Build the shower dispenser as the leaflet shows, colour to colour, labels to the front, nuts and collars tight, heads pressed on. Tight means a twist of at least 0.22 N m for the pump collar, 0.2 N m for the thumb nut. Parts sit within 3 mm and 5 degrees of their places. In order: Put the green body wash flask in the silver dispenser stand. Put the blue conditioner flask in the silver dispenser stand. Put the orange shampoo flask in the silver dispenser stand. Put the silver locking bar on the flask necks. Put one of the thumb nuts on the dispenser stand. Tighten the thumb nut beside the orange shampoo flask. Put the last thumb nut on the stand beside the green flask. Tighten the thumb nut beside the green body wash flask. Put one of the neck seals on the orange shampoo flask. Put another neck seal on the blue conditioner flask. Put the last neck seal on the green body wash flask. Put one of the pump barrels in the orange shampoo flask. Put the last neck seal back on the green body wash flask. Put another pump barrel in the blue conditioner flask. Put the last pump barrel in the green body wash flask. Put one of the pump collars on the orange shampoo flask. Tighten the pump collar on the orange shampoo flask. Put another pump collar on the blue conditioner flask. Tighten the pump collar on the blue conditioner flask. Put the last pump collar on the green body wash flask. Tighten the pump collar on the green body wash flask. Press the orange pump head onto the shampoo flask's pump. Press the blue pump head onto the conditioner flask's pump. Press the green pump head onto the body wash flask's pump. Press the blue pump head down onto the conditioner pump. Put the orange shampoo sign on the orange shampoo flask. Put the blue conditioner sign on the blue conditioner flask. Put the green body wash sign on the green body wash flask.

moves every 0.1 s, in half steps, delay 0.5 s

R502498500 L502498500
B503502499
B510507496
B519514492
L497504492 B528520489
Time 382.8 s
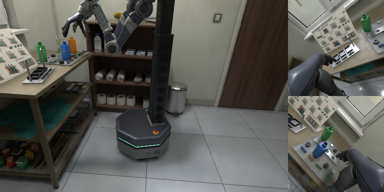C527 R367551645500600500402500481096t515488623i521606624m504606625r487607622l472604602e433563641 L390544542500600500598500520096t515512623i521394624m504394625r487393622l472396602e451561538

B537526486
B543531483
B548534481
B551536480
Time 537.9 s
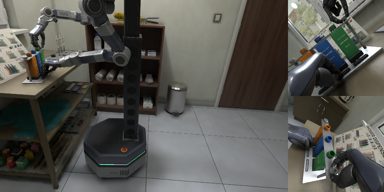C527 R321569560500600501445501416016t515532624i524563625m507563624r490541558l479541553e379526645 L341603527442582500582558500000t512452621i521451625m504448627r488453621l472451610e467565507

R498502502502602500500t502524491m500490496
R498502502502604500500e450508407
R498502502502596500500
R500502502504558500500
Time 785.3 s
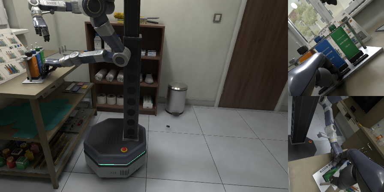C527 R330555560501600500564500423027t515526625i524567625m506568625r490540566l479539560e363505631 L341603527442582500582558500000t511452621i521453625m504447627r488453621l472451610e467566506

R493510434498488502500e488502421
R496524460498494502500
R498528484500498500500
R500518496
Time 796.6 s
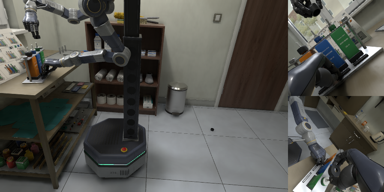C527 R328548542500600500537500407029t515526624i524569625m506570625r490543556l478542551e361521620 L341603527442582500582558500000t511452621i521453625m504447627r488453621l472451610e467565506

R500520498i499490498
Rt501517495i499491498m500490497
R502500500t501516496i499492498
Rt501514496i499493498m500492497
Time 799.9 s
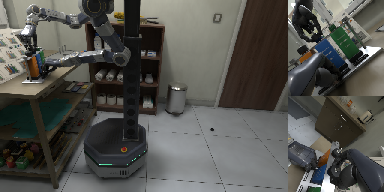C527 R327566529500600500479500402028t515527624i523569625m506570625r490543556l478542551e366531620 L341603527442582501582558500000t511452621i521453625m504447627r488453621l472451610e467565506

R502500496502598500500t502518495i499492498e478500428
R502500496502600500500t502519495i499491498m499490497
R500500498502600500500
R500500498502600500500e488492401
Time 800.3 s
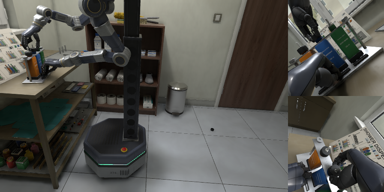C527 R327566528500600499421500439028t515526624i523569625m507570625r490543556l478542551e367535618 L341603527442582500582558500000t511452621i521453625m504447627r488453621l472451610e467566506

R502500498502590500500
R504500498502554500500
hold
Rt502517495i499492498
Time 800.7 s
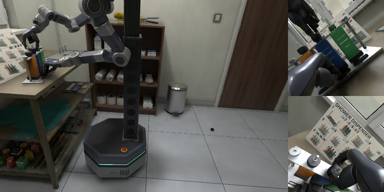C527 R326566528500600499400500509028t515526624i524569625m506570625r490543556l478542551e363536601 L341603527442582500582558500000t511452621i521453625m504447627r488453621l472451610e467566506

hold
hold
Rt502516495i499493498m500491497
R500498504500496498500t501508498i499497499m500496499
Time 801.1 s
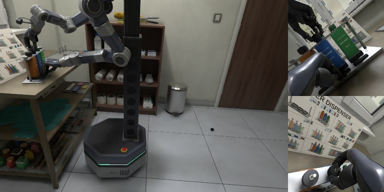C527 R326566528499600500413500549028t515526624i524568625m506570625r490543556l478542551e363535589 L341603527442582501582558500000t511452621i521453625m504447627r488453621l472451610e467566506

R499498506500486498500t500499500i500501500m500501500
R498498504500452500500t500499500i500502500m500502500e497500551
R500498502500418500500t500498500i500503500m500503500
R502498502500400500500t499497500i500504500m500504500e510502597
R502500502500396500500t499492500i500507500m500507500r500498502l500499502
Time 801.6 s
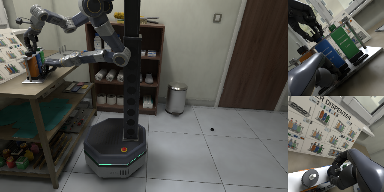C527 R326566528500600500413500549028t515526624i524569625m506570625r490543556l478542551e362535589 L341603527442582501582558500000t511452621i521453625m504447627r488453621l472451610e467566506

R502500502498396500500m500505500r500499504l501497503e519498586
R502498500498396500500r500498507l501498505
R502496498498400500500
R500498498498404500500m501500500r500500504l500500502e505484532
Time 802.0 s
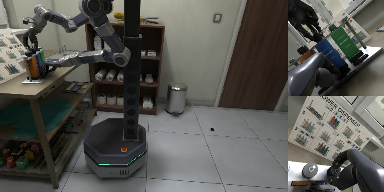C527 R326566528501600500400501506034t516523624i524571625m506572625r490543556l478542551e363535604 L341603527442582501582558500000t511452621i521453625m504447627r488453621l472451610e467566506

R500498500498408500500r500500502l500500502e494472517
R500498500498410500500r500500502
R500498500498406500500r500500502l500500502
R502498500498402498500r500500502l500500502
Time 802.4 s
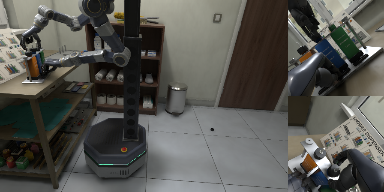C527 R326566528500600501425501434047t515516624i524578625m506578625r490541561l479539555e366534619 L341603527442582500582558500000t511452621i521453625m504447627r488453621l472451610e467566506

R502498498498398498500r500499501
R500498498500396500500r500499501
R502498498500396502500e468444403
R502498498500398500500
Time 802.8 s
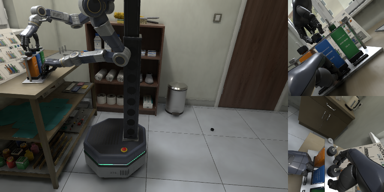C527 R326566528500600501485501401047t515515624i524578625m507578625r490541564l479539558e364530618 L341603527442582500582558500000t511452621i521453625m504447627r488453621l472451610e467566506

R502496500500422500500
R502498500500462500500
R500500502
hold
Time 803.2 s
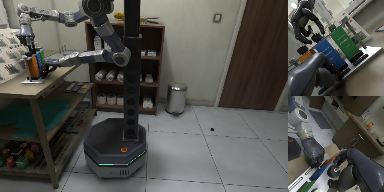C527 R326566528501600500559500419047t515515624i524578625m507578625r490540566l478539559e357522600 L341603527442582500582558500000t511452621i521453625m504447627r488453621l472451610e467566506

hold
hold
hold
R502502502
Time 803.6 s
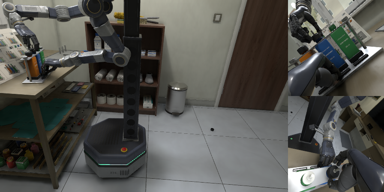C527 R326566528501600500589499454047t515515624i524578625m507578625r490540566l478539559e356517588 L341603527442582501582558500000t511452621i521453625m504447627r488453621l472451610e467566506

hold
hold
hold
R500500500500502500500t500509500i500492500m500491500
R500500498500504500500t500504500i500499500m500498500
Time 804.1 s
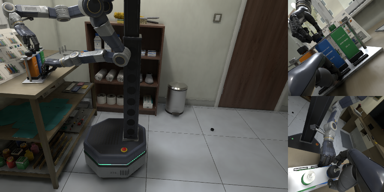C527 R326566528501600500589500453047t515515624i524578625m507578625r490540566l478539559e356517588 L341603527442582501582558500000t511452621i521453625m504447627r488453621l472451610e467566506

R502500500500510500500t501514497i500494499m500493498r500500498l501500499
R502500500500522500500t500504500i500495500m500495500r499500500l501500500e499504528
R500500502500552502500i500496500m500496500
R502498502500582502500t499497501i500501501m500501501r500500501l500500501
R502498502498596500500t501512497i499497499m499497498r500501499l500500499e523542604
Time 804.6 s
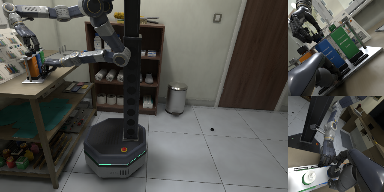C527 R326566528501600500588500453040t515519625i524574625m507574625r490540566l478539559e356517588 L341603527442582501582558500000t511452621i521453625m504447627r488453621l472451610e467566506

R500498500498600500500t503525492i499489497m499490496r500500497l500500497
R500500500500598500500t504533488i498483495m499483494r500500497l501500497
R502498498498594500500t504530489i498483495r500500497e525512566
R504498498498590500500m500484494r500500497l501501498e523514548
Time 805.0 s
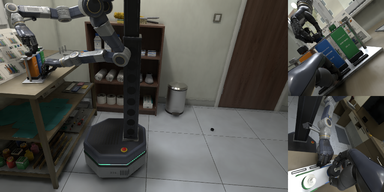C527 R326567528500600501571501429032t515523624i524570625m507570625r490540566l479539559e357522601 L341603527442582501582558500000t511452621i521453625m504447627r488453621l472451610e467566506

R502500500500588500500l501500498
R502500498500588500500t503528490i498485496m500486495r500500497l500500498
R502500498500588500500t503526491i498486496m500487495l500500498
R500500500500588500500t503523492i498488497m500488496r500501497l500500498
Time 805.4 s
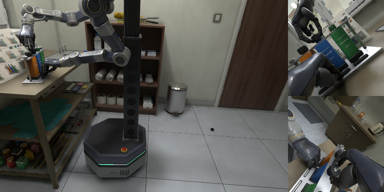C527 R326567528500600501504501400027t515527623i524570625m506569624r490540563l479539557e363527619 L341603527442582500582558500000t511452621i521453625m504447627r488453621l472451610e467566506

R500500500500594500500t503522493i498489497m500489496l500501498
R502500498500598500500t503521494i498490498m500490497r500501498l500501498e479502434
R500500498502600500500t503520494r500501498
R500500500502600500500t503519495l500501499
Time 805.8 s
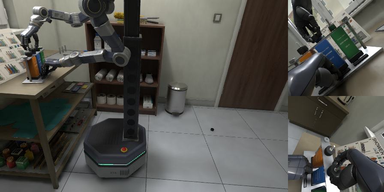C527 R326567528500600500441500419027t514527624i524569625m506569625r490540560l479539554e365529622 L341603527442582500582558500000t511452621i521453625m504447627r488453621l472451610e467566506

R500500500502600500500i499491498m499491497r500501499l500501499e488500401
R500500500502586500500t504518495r500502499
R500500502504548500500i499492498m500492497
R500500502
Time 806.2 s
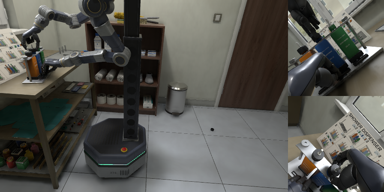C527 R326567528500600499403500477027t514527624i524569625m506569625r490541557l478540552e362530609 L341603527442582500582558500000t511452621i521453625m504447627r488453621l472451610e467566506

R500500502502502500500
Rt503520494
Rt502512497i499495498m500495498
R500500500502496500500t500502500i500499500m500499500
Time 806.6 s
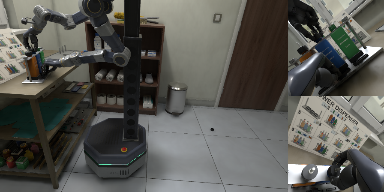C527 R326567528500600499409500541027t514526624i524569625m506568625r490543556l478542551e360531593 L341603527442582501582558500000t511452621i521453625m504447627r488453621l472451610e467566506

R500500500502478500500t500499500i500501500m500501500
R500500502500442498500t500498500i500503500m500503500e500496560
R502502502500414498500t500497500i500504500m500504500
R504502502500404500500t500494500i500506500m500506500r500499501l500499501
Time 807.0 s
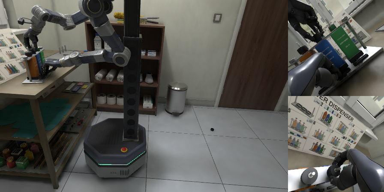C527 R326567528500600499410500543028t514526624i524569625m506568625r490543556l478542551e360531593 L341603527442582501582558500000t511452621i521453625m504447627r488453621l472451610e467566506

R504500502500402500500t500493500i500506500m500506500r500499502e517496589
R502498502500400500500m500505500r500498506l500499504
R500498502500402500500r500499504
R500500500500408500500t501499500l501499506e511482543
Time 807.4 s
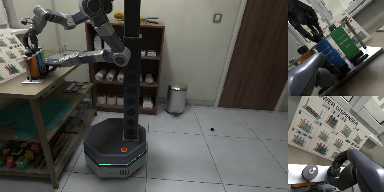C527 R326567528500600500401500514033t515523624i524571625m506571625r490543556l478542551e361531604 L341603527442582501582558500000t511452621i521453625m504447627r488453621l472451610e467566506

R500500500500414498500r500498503l501500503
R500498500500414498500r500498504l500500503e497486506
R500498498498414498500l500500502
R500498498498412500500
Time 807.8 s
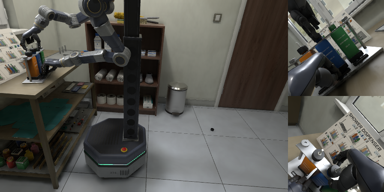C527 R326567528500600500418500443046t514516624i524577625m506577625r490541560l478540553e365530620 L341603527442582500582558500000t511452621i521453625m504447627r488453621l472451610e467566506

R502500498500406500500r500501502l501499501
R502500498500402500500e473480430
R502498498498402498500
R502498500500402500500e472460402
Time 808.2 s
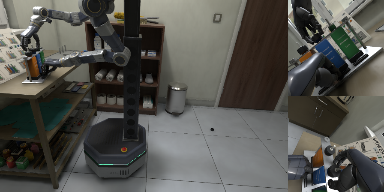C527 R326567528500600501470501405047t515515624i524577625m506578625r491539564l478540558e364526622 L341603527442582500582558500000t511452621i521453625m504447627r488453621l472451610e467566506

R502500500500402500500
R502498500500432500500
R502496500500472500500
R500498502e499488492
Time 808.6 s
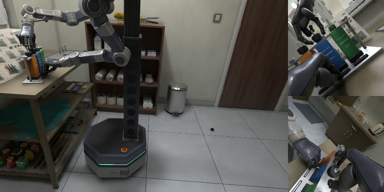C527 R326567528500600500540500408047t515515624i524577625m506578625r491540566l479539559e359523607 L341603527442582500582558500000t511452621i521453625m504447627r488453621l472451610e467565506

hold
hold
R502500500500502500500t500502500i500499500m500499500
R502500500500506502500t500510500i500491500m500490500
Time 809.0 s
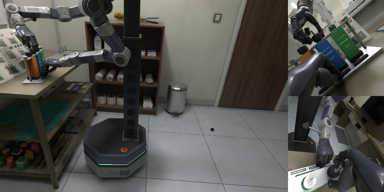C527 R326567528501600499584499446047t515515624i524577625m506578625r491540566l479539559e356517591 L341603527442582501582558500000t511452621i521453625m504447627r488453621l472451610e467566506

R500500500500510502500t500504500i500498500m500498500
R500500502500520500500t501515497i499493499m500494498r499500498l500500499
R502500502500552500500t500504500i500496500m500495500r499500500l500500501
R502500502500584500500i500496501m500496501l500500501e516534597
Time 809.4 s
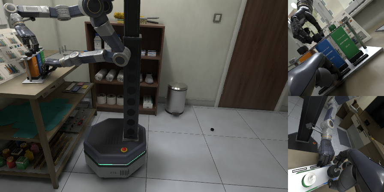C527 R326567528501600500584499446047t515515624i524577625m506578625r491540566l479539559e356516591 L341603527442582501582558500000t511452621i521453625m504447627r488453621l472451610e467566506

R502500502500596500500t501501500i500499500m500500501l500500501
R502500502500598500500t502517496i499495499m500496498r500501498l500500498e528522590
R502500498498596500500t504528490i498489496m499490495r500500497l501500497
R502498498498592500500t504530489i498486496m499487495e520498560
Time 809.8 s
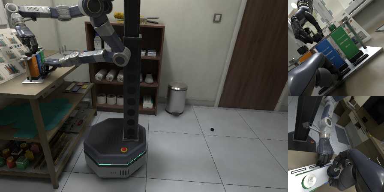C527 R326567528500600500576500435031t516525623i524572625m506572624r490540565l479539559e356519599 L341603527442582501582558500000t511452621i521453625m504447627r488453621l472451610e467566506

R502498498500588500500t504530488i498482495m499484494r500500497l501501497e514496541
R502498498500584500500r500500497
R502498498498584500500t504529489m500485495l500500498
R500498498498584500500t504528490i497484496m501487496r500500497l500500498
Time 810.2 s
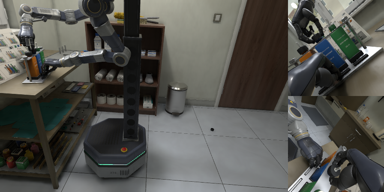C527 R326567529500600501514501401029t515527624i524571625m506570625r490540565l478539559e362524618 L341603527442582500582558500000t511452621i521453625m504447627r488453621l472451610e467565506

R500498498500584500500t504525491i497486496m501489496l500500498
R500498496502590500500t504522493i498488497m500491497r500501497l500501498
R498500496502596500500t504519494i498489497m500493497l500501498e476504428
R498500498500600502500t503517495i498491498m500494498r500501498
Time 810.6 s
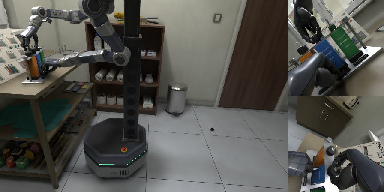C527 R326567529500600501451501413026t514528623i525570625m505568624r490540561l479540555e364523624 L341603527442582500582558500000t511452621i521453625m504447627r488453621l472451610e467565506

R498500498502602502500t504516496i498492498m500496499r500501498l500501498e482504403
R498500498502602500500t504517495
R498498498502594500500t504521494i499491498m500494498r500501499e496502404
R498498500502558500500t505523493r500502499
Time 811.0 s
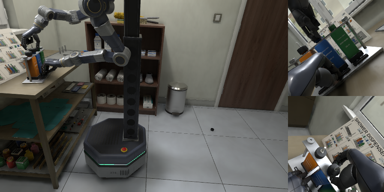C527 R326567528501600500408501462027t514527624i524569625m506568625r490540558l478540553e361524615 L341603527442582500582558500000t511452621i521453625m504447627r488453621l472451610e467566506

R498498500502522500500t506524493i499491498m501493498
hold
hold
R498498500502496500500t505517495i499493498m500495498
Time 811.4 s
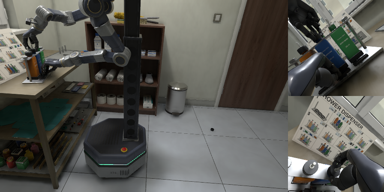C527 R326567528500600499406500535028t514525624i523569625m505568625r490541556l478542551e358526594 L342603527442582500582558500000t511452621i521453625m504447627r488453621l472451610e467566506

R498500500502486500500t501506499i500497500m500498500
R496500500502454500500t499499500i500501500m500501500
R498500500502420500500t499498500i500502500m500502500e500492578
R500500502502404498500t500498500i500504500m500504500
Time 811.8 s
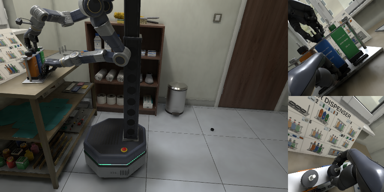C527 R326567528500600499414500550028t514526624i524569625m506568625r490543556l478542551e358526592 L342603527442582500582558500000t511452621i521453625m504447627r488453621l472451610e467565506

R502500504502400498500t500497500i500505500m500504500e514492597
R502500504500398500500t500493500i500506500m500507500r500498504l500499504
R502500502500400500500t501493500i500505500l500499503e522492578
R502500502500406500500t501496500m500504500r500498507l501498506e516480559
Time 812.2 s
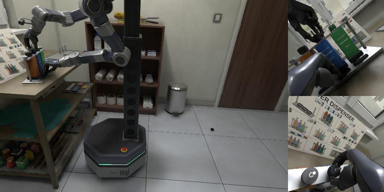C527 R326567528499600500404500527031t514523624i524569625m506569625r490543556l478542551e358525601 L341603527442582501582558500000t511452621i521453625m504447627r488453621l472451610e467566506

R500500502500414500500r500500504l500500503
R500500502500418498500r500500503l500500503
R500498500500418498500r500500502l500500502
R500498500498418500500r500500502e494506485
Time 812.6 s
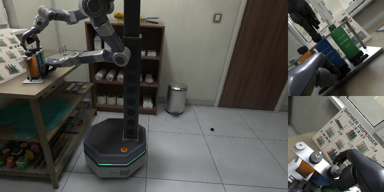C527 R326567528500600500411500454042t514518624i524575625m506575625r490542558l478541552e362523620 L341603527442582500582558500000t511452621i521453625m504447627r488453621l472451610e467565506

R500500500498416498500r500500502
R500500500500412500500r500500502l501500501
R502500498500406500500
R502500498500402500500r500499501e470476411
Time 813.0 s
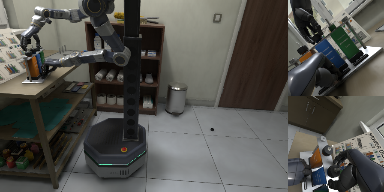C527 R326567528500600501458501409047t515515624i524577625m506578625r490541563l478540557e363521624 L341603527442582500582558500000t511452621i521453625m504447627r488453621l472451610e467565506

R502498498500400500500l500499501
R502498500500404500500e480458389
R504498500500438500500
R502496500500478502500
